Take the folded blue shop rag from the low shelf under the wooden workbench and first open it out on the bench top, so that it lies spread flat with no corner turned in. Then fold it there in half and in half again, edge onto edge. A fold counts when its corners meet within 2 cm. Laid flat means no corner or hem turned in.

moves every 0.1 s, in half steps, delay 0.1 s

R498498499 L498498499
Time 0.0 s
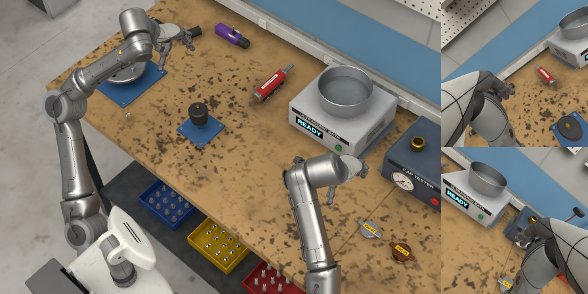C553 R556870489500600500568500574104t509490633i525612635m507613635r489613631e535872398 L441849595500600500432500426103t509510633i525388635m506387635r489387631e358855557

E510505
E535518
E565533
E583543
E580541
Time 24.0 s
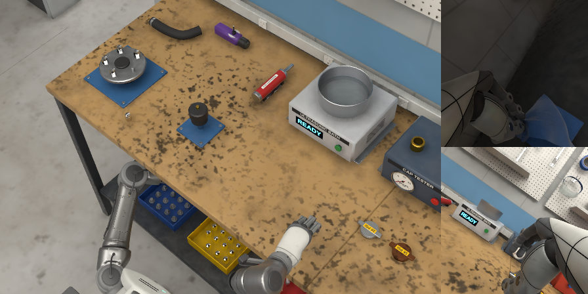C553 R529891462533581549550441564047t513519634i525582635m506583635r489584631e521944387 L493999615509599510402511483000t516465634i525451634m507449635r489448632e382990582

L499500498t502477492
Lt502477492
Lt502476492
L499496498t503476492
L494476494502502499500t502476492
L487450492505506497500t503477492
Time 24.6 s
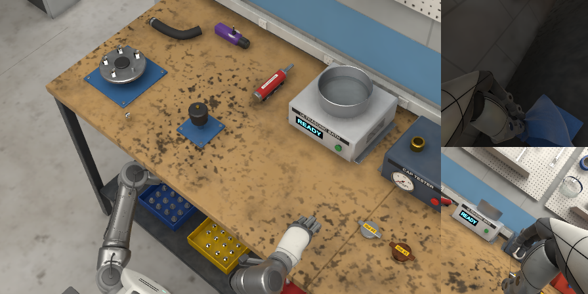C553 R529891462533581549550441564047t513519634i525582635m506583635r489584631e521944387 L493999615509599510402511483000t516465635i525451634m507449635r489448632e382990582

L478420486507508496500t503477492e465462495
L475402481508512494500t503476492e454452490
L470392477509512492500t503476492e449454489
L467394476507512493500t503476492e448458487
L464394476507514493500t503477492e448462487
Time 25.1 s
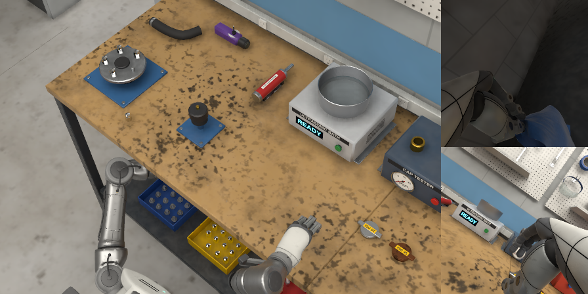C553 R529891462533581549550441564047t513519634i525582635m506583635r489584631e521944387 L487999611516597516402518493000t516465635i525451634m507448635r489448632e372980580

L463394474509514492500t503477492e445468486
L459396472508514490500t503477492e441474484
L455398470507514488500t503476492e440478483
L449402467508514487500t503476492e434482482
L443408466507516486500t503477492e429488480
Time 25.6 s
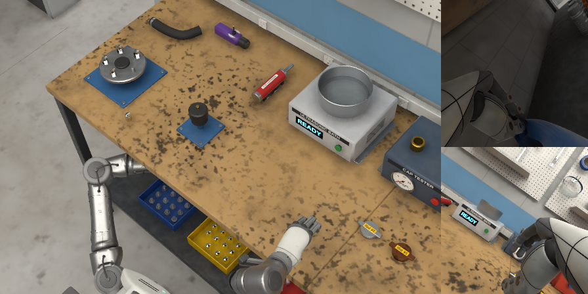C553 R529891462533581549550441564047t513519634i525582635m506583635r489584631e521944387 L477999604528594521404527507000t516465635i525451634m507448635r489448632e355971576

L434416460506516484500t503477491
L425426454506516484500t503477491
L416444448503516483500t503477491
L412464441502516484500t503476492
L409484436502516489500t503476492
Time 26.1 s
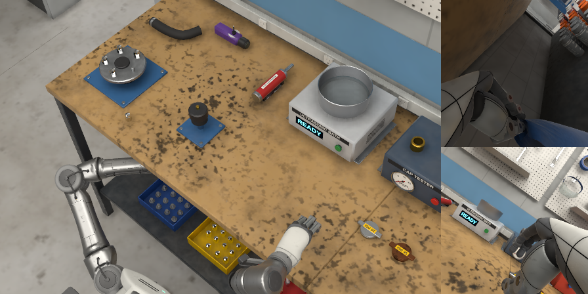C553 R529891462533581549550441564047t513519634i525582635m506583635r489584631e521944387 L458991592545587522411540522000t516465634i525451634m507448635r489448632e333971569

L409498433503516493500t503476492
L413508431502516499500t502477492
L417512428501516504500t502477492
L420510424502516511500t502477492
L422508420504516517500t502477492
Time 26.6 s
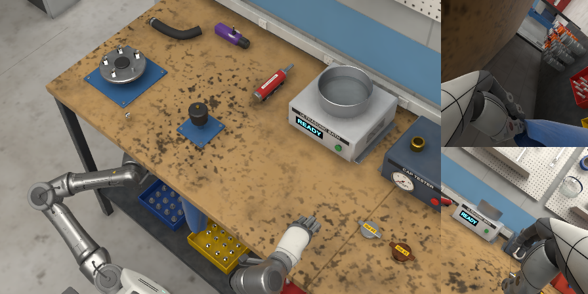C553 R529891463533581549550441564047t513519634i525582635m506583635r489584631e521944387 L435992573550585518416542535000t516465635i525451634m507448635r489448632e309977556

L425500418507516522500t502477492
L427494417510518525500t502477492
L431484416510520529500t502477492
L436476416511520531500t502477492
L442468418514520532500t503477492
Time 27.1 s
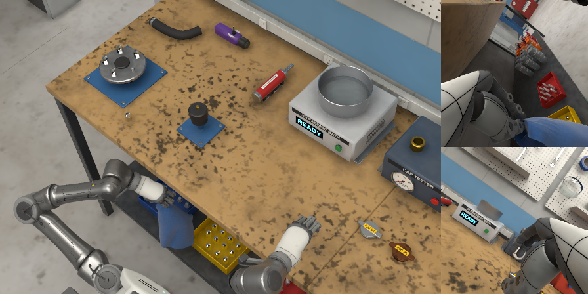C553 R529891463533581549550441564047t513519634i525582635m506583635r489584631e521944387 L415991552534592520416520551000t516465635i525451634m507448635r489448632e298979546

L449466424514520532500t503477492
L459466439511518527500t503477492
L470472455507512522500t503477492
L484484472503508512500t503477492
Lt503477492
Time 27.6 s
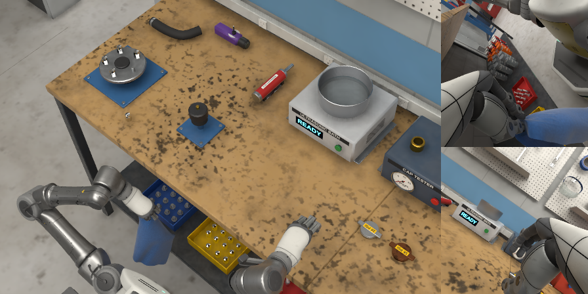C553 R529891463533581549550441564047t513519634i525582635m506583635r489584631e521944387 L403984536517595527422496563000t516465635i525451634m508448635r489448632e302975548

Lt503477492
Lt503477492
Lt503477492
L499496498t503477492
R499494498 L499492498t503477492
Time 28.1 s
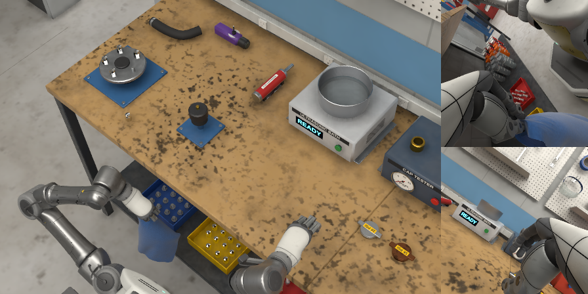C553 R529891463533581549550441564047t513519634i525582635m506583635r489584631e521944387 L403984535516595527423495564000t516465635i525451634m508448635r489448632e302975549

R499486498e500488500 L499486498t503477492e501486502
R499478498e502478499 L500478500t503477492e500476500
R498470497e503470498 L499470498t503477492e500468500
R499464498e502464499 L499462498t503477492e500462500
R499454498e500456500 L500456500t503477492e501456502
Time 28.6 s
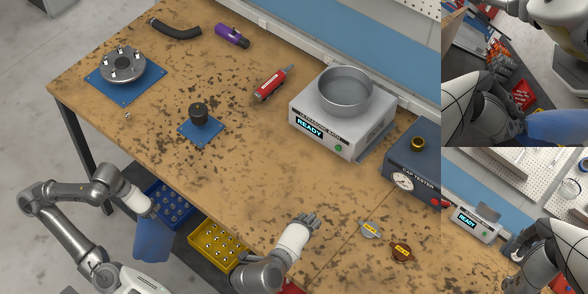C553 R529886462533581549550441564047t513519634i525582635m506583635r489584631e521939387 L403978535516595527423495564000t516465635i525451634m508448635r489448632e303970549

R499446498e498452504 L499448498t503477492e504452502
R499444498e496450508 L499444498t503477492e505452504
R499450498e498454504 L499450498t503477492e504454502
R499454498e499458503 L499454498t503477492e503456501
R499458498e502462499 L499458498t503477492e501458502
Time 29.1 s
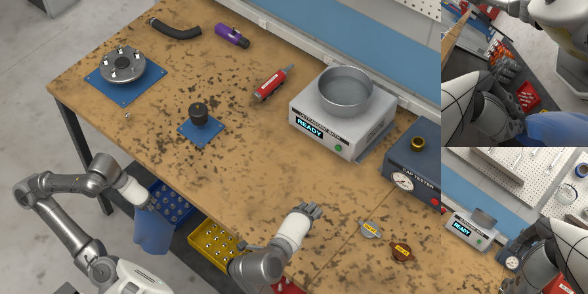C553 R529872463533581549550441564047t513519634i525582635m506583635r489584631e520927388 L403965535516595526423495564000t516465635i525451634m508448635r489448632e303958549

R499458498e502460499 L499458498t503477492e501456502
R501456497e502458499 L500458500t503477492e500456500
R499454496e500458500 L499454498t503477492e500454500
R498454497e501456502 L499452498t503477492e503454501
R499454498e501456502 L499452498t503477492e503454501
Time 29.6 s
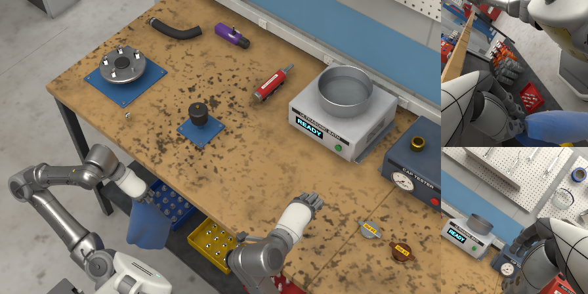C553 R529861462533581549550441564047t513519634i525582635m506583635r489584631e520915388 L403953535516595527423495564000t516465635i525451634m508448635r489448632e303947549

R500456500e502458499 L500458500t503477492e501456502
R499456498e502458499 L499456498t503477492e500456500
R498454497e500456500 L499456498t503477492e500454500
R498454497e500456500 L499452498t503477492e503454501
R499456498e500458500 L499454498t503477492e503456501
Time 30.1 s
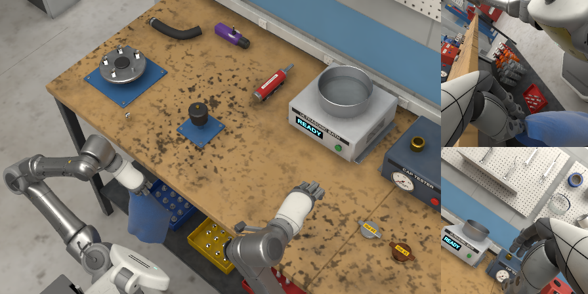C553 R529849462533581549550441564047t513519634i525582635m506583635r489584631e520903388 L403941535516595527423495564000t516465635i525451634m508448635r489448632e303934549

R499458498e502460499 L499458498t503477492e500458500
R499456498e501458502 L499456498t503477492e501456502
R499454498e500458500 L499456498t503477492e501456502
R499456498e500458500 L499456498t503477492e501456502
R499456496e500458500 L499456498t503477492e501456502
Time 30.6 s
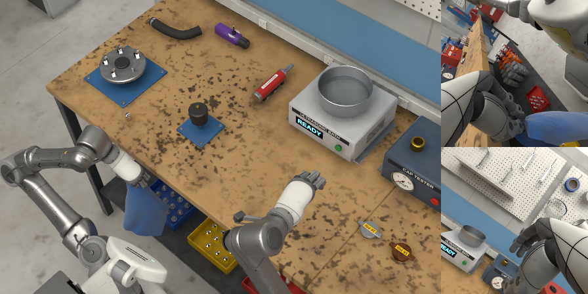C553 R529837463533581549550441564047t513519634i525582635m506583635r489584631e520891388 L403929535516595527423495564000t516465635i525451634m508448635r489448632e303923549

R499458496e502460499 L499458498t503477492e500456500
R499456498e500458500 L499456498t503477492e501454502
R499456498e500458500 L499456498t503477492e501456502
R499458498e502460499 L499458498t503477492e500456500
R499464498e504464495 L499464498t503477492e498458497
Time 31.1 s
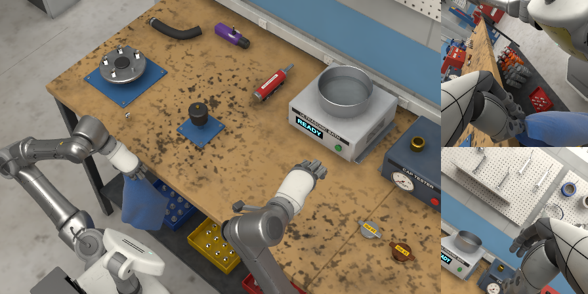C553 R529826463533581549550441564047t513519634i525582635m506583635r489584631e520880388 L403918535516595527423495564000t516465635i525451634m508448635r489448632e303911549

R499472498e506470494 L501472497t503477492e496464498
R498482497e503482498 L501482497t503477492e500478500
R498492497e500492500 L499490498t503477492e501490502
R499496498 Lt503477492
L499496498t503477492
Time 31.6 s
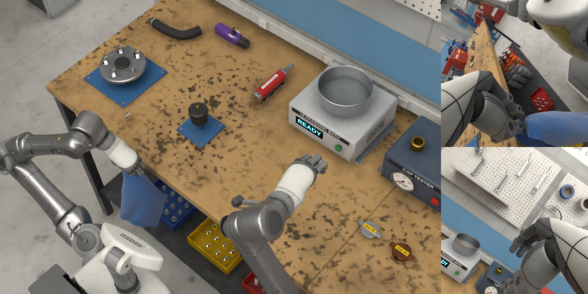C553 R529821463533581549550441564047t513519634i525582635m506583635r489584631e521873387 L403913535516595527423495564000t516465635i525451634m508448635r489448632e302904549

Lt503477492
Lt503477492
Lt503477492
Lt503477492
R499494498 L499494498t503477492
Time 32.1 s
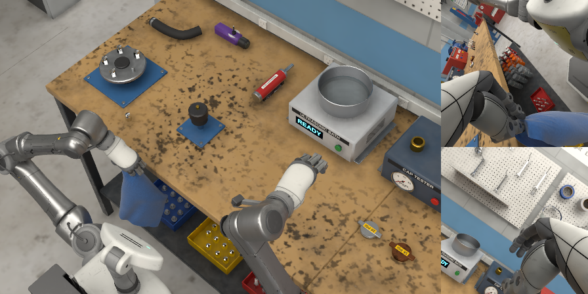C553 R529821463533581549550441564047t513519634i525582635m506583635r489584631e521873387 L403913535516595527423495564000t516465635i525451634m508448635r489448632e302904549

R499486498e500488500 L499486498t503477492e501486502
R499476498e502478499 L499476498t503477492e501476502
R498468497e502470499 L499468498t503477492e500468500
R499462496e500464500 L499462498t503477492e500462500
R499454496e499458503 L499454498t503477492e503456501
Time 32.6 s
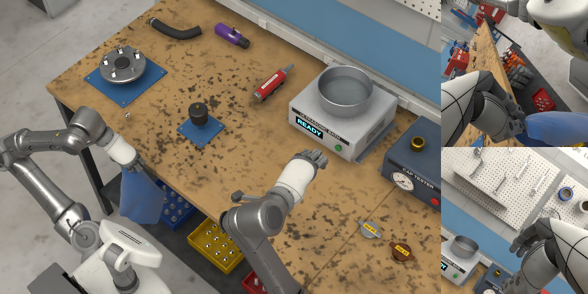C553 R529815463533581549549441564047t513519634i525582635m506583635r489584631e521869387 L403907535516595526423495564000t516465635i525451634m508448635r489448632e302900549

R499448498e497452507 L499448498t503477492e505454504
R499446498e497452507 L499446498t503477492e506454506
R497450499e498454504 L499450498t503477492e504454502
R498456497e501458502 L499456498t503477492e503456501
R498456497e501458502 L498456497t503477492e501456502
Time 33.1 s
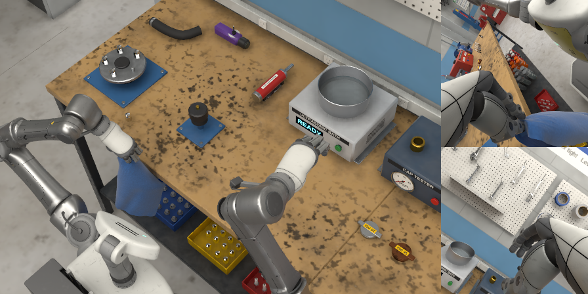C553 R529802463533581549549441564047t513519634i525582635m506583635r489584631e520856388 L403894535516595526423496564000t516465635i525451634m508448635r489448632e303888549

R499456496e500458500 L499458498t503477492e501456502
R499454498e500458500 L499456498t503477492e503456501
R499458498e502460499 L499456498t503477492e500456500
R499456498e502458499 L499456498t503477492e501456502
R499454496e500456500 L499454498t503477492e501454502
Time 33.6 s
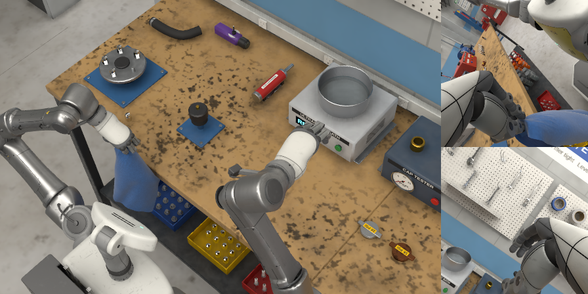C553 R529790463533581549549441564047t513519634i525582635m506583635r489584631e520844388 L403882535516595527423495564000t516465635i525451634m508448635r489448632e303876549

R498452497e499456503 L499454498t503477492e503454501
R498456497e501458502 L498456497t503477492e503456501
R499456498e500458500 L499456498t503477492e501456502
R499458498e502460499 L499458498t503477492e500456500
R498458497e502460499 L501456497t503477492e501456502
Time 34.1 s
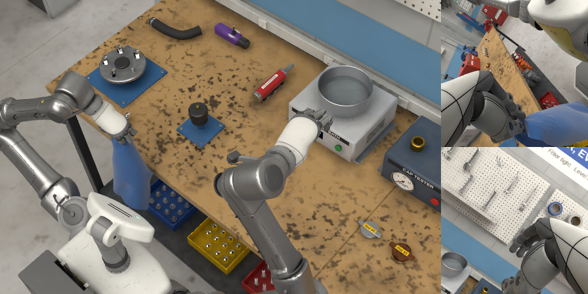C553 R529777463533581549549441564047t513519634i525582635m506583635r489584631e520830388 L403869535516595527423495564000t516465635i525451634m508448635r489448632e303862549

R498456497e500458500 L499456498t503477492e501456502
R499456498e500458500 L499456498t503477492e501456502
R499458498e501460502 L498458497t503477492e500456500
R498456497e501458502 L499456498t503477492e503456501
R499454496e499456503 L499454498t503477492e503456501
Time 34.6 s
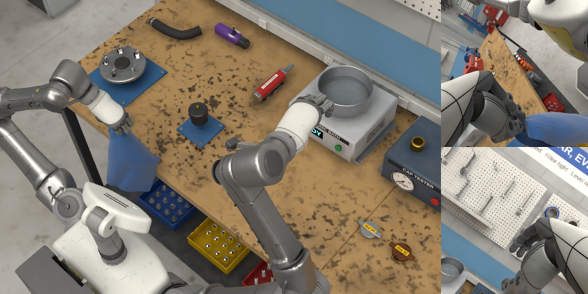C553 R529767463533581549550441564047t513519634i525582635m506583635r489584631e520821388 L403859535516595527423495564000t516465635i525451634m508448635r489448632e303853549

R499456496e500458500 L499456498t503477492e503456501
R499458498e500458500 L498456497t503477492e501456502
R498458497e500458500 L498458497t503477492e501458502
R498458497e501460502 L499458498t503477492e501458502
R498460497e503462498 L499462498t503477492e500458500
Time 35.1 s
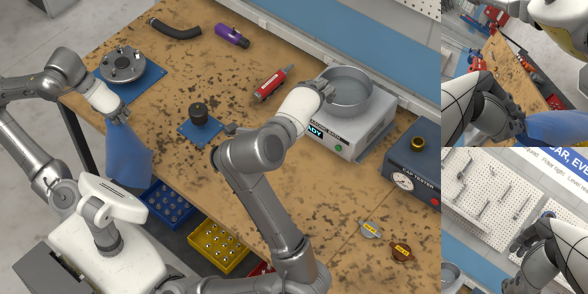C553 R529756463533581549550441564047t513519634i525582635m506583635r489584631e520810388 L403848535516595526423495564000t516465635i525451634m508448635r489448632e303841549

R499470498e504466492 L501470497t503477492e496460498
R499478498e506476494 L499478498t503477492e497472499
R498488497 L498486497t503477492e500486500
Lt503477492
Lt503477492
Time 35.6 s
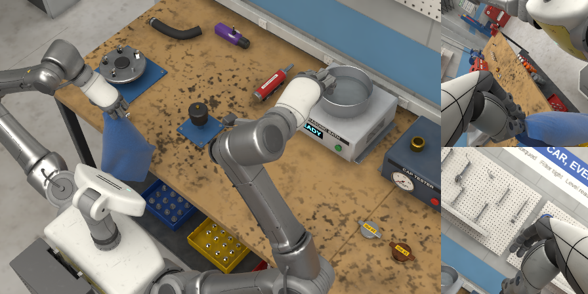C553 R529750463533581549550441564047t513519634i525582635m506583635r489584631e521802386 L403842535516595527423495564000t516465635i525451634m508448635r489448632e302833549

Lt503477492
Lt503477492
Lt503477492
Lt503477492
R501496497 L499496498t503477492
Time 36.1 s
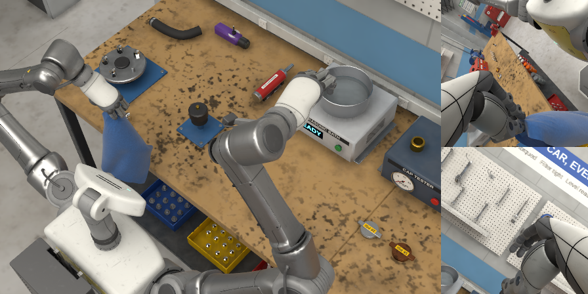C553 R529750463533581549550441564047t513519634i525582635m506583635r489584631e521802387 L403842535516595527423495564000t516465635i525451634m508448635r489448632e302833549

R501490497e501492502 L499488498t503477492e504490502
R499480498e500482500 L499480498t503477492e502480503
R498472497e502472499 L501472497t503477492e501470502
R498464497e502466499 L498466497t503477492e501464502
R498458497e501460502 L498456497t503477492e501458502
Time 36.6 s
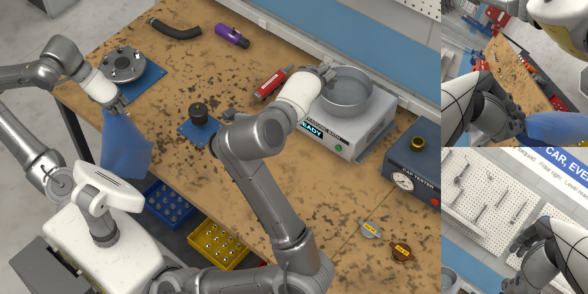C553 R529745463533581549549441564047t513519634i525582635m506583635r489584631e521798387 L403837535516595527423495564000t516465635i525451634m508448635r489448632e303830549

R498450497e499454506 L499450498t503477492e505454504
R499444498e497450509 L499442498t503477492e509452506
R499446498e496452508 L499446498t503477492e506454506
R498452497e499456503 L498454497t503477492e504456502
R498456497e502458499 L498458497t503477492e501456502
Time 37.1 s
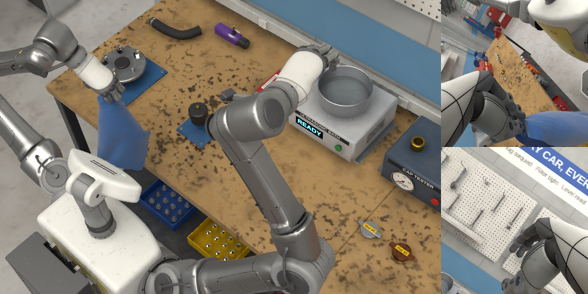C553 R529732463533581549550441564047t513519634i525582635m506583635r489584631e520786388 L403824536516595527423495564000t516465635i525451634m508448635r489448632e303818550

R498458497e502458499 L498458497t503477492e500454500
R499456496e502458499 L499456498t503477492e500454500
R499454496e500456500 L499454498t503477492e503454501
R498454497e499456503 L499454498t503477492e504456502
R496456498e501458502 L498456497t503477492e504456502
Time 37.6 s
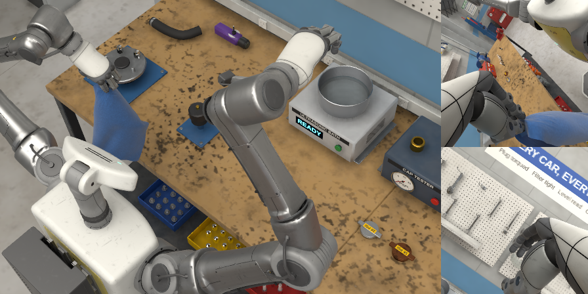C553 R529720463533581549550441564047t513519634i525582635m506583635r489584631e521774388 L403812535516595527423495564000t516465635i525451634m508448635r489448632e303806550

R499456498e501458502 L498456497t503477492e501456502
R501454497e500456500 L499454498t503477492e503454501
R499456496e500458500 L501456497t503477492e501456502
R497456495e501458502 L499456496t503477492e504456502
R498456497e501458502 L498454497t503477492e504456502
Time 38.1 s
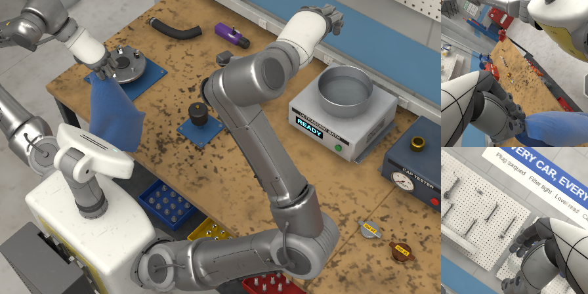C553 R529708463533581549550441564047t513519634i525582635m506583635r489584631e520762388 L403800535516595527423495564000t516465635i525451634m508448635r489448632e303794550

R499454498e501456502 L499454498t503477492e501456502
R498454497e500456500 L499456498t503477492e501454502
R498456497e502458499 L498458497t503477492e500456500
R498456497e500458500 L498456497t503477492e500456500
R498456497e501458502 L498454497t503477492e503456501
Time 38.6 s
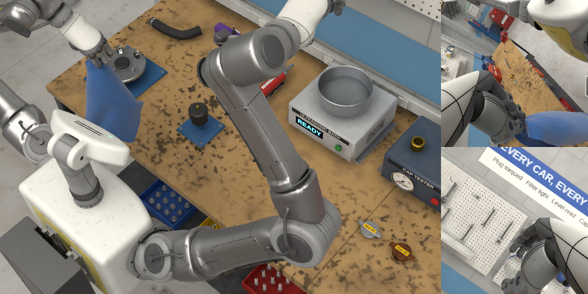C553 R529696463533581549550441564047t513519634i525582635m506583635r489584631e521750388 L403789535516595526423495564000t516465635i525451634m508448635r489448632e303782550

R498456497e501458502 L498454497t503477492e503456501
R498456497e500458500 L499458498t503477492e501456502
R498456497e500458500 L499456498t503477492e501456502
R499458496e503460501 L498458497t503477492e501456502
R499462496e503462498 L498462497t503477492e500456500
